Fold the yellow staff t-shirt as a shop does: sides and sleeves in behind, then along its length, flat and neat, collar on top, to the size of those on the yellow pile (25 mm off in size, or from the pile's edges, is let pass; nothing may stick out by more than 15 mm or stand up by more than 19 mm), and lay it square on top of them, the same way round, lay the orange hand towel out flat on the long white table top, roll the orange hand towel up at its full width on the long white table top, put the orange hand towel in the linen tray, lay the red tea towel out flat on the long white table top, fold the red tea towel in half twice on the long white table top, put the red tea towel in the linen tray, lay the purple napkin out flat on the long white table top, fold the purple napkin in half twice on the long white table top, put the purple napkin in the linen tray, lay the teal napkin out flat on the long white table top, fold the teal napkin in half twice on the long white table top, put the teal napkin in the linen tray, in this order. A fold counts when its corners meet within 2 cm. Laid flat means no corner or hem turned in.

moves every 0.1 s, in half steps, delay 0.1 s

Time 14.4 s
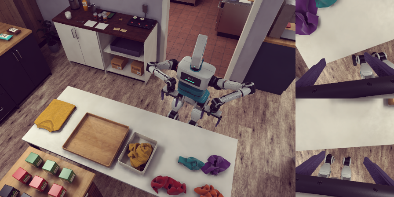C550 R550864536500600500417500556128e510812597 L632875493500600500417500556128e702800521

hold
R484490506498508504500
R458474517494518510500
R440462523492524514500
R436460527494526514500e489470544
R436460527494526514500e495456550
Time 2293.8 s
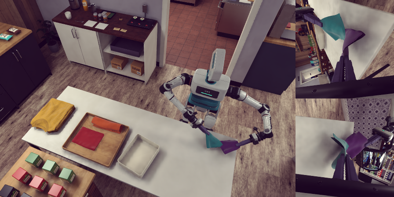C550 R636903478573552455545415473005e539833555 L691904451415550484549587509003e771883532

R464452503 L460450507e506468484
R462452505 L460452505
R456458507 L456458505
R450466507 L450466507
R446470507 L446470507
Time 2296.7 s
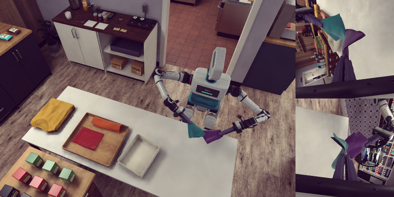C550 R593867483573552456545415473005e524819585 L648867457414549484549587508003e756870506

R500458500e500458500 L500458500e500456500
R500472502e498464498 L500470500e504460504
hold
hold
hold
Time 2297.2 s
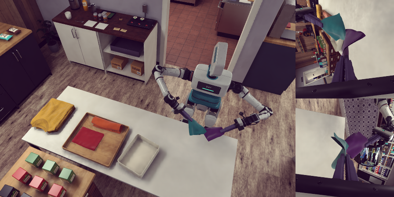C550 R593860484573552456545415473005e524812585 L648860457414549484549587508003e757863507

hold
hold
hold
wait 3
B500500496
B501500489
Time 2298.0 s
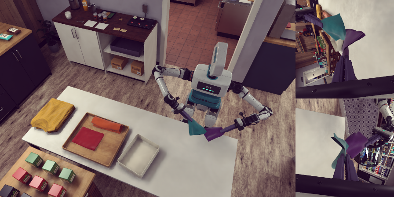C550 R593860483573552456545415473005e524812586 L648859457414549484549587508003e756863506

R500500500 B501500481
B502500474
B502500468
R498500500 L498500500 B503500461
B503500454
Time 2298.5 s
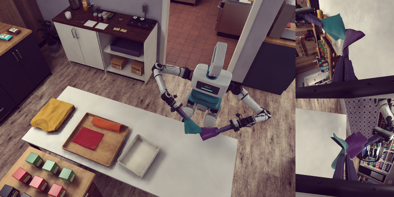C550 R582860489568552449542415469005e523812599 L635859457413549492549587504003e746863495

B504500449
B504500443
B505499438
R498500502 B505499433
R498500502 L498500502 B505500430
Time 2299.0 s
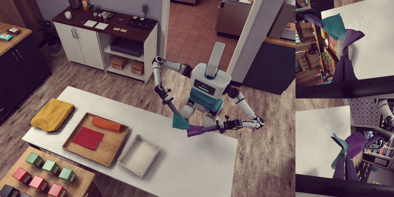C550 R560860504556552435534415460005e526812626 L604859462414549511549587493003e720863474

B505500426
B505500423
B506499420
B506499419
B506500418
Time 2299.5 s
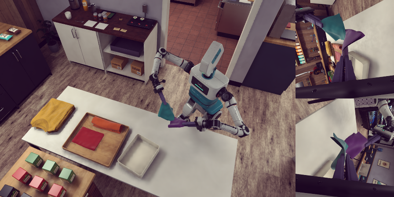C550 R536860533534552422521415452005e539812659 L566860480421549536545587479003e680863457

L500498500 B506500417
B506500417
B506499419
B506499421
B506500423
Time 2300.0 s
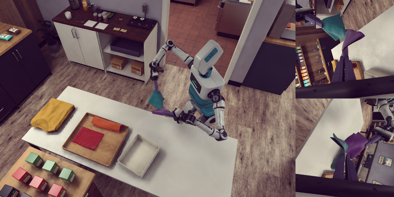C550 R521860569508552415505415448005e563812688 L533859509436549559536587466003e634863453

B505500425
B505500428
B505499432
B505499437
B504500443
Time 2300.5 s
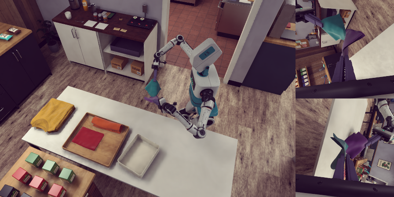C550 R518860604485552416491415449005e590812706 L513859543454549574526587458003e595863460

L502500498 B503500448
B503500454
B503500460
B503500466
R500500498 B502500473
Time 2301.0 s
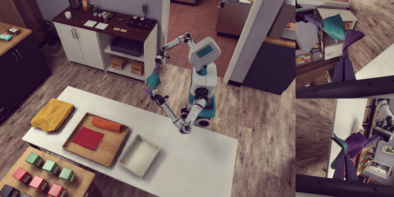C550 R521860626470552420482415451005e610812713 L505860567469549581518587454003e573863470

L500498498 B501500480
R500500498 B501500488
R500500496 L500500496 B501500495
R498500498 B503500499
B507500500
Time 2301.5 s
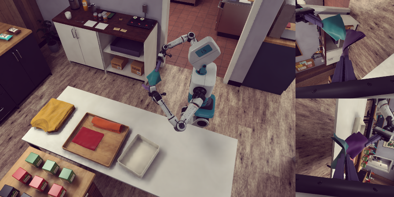C550 R522860632466552422479415452005e614812715 L504859574473549583515587453003e567863473

B513500500
B520500500
B526500500
B531500500
B536500500
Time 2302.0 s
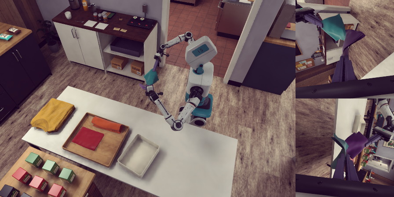C550 R513860635466552422479415452005e602812718 L494859577473549583515587453003e556862476

B541500500
B546500500
B550500500
B554500500
R500500500 B558500500
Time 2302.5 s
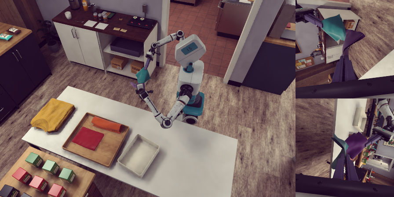C550 R489860641466552422479415452005e577812724 L470859583473549583515587453003e531862483

B562500500
B565500500
B567500500
B569500500
B570500500
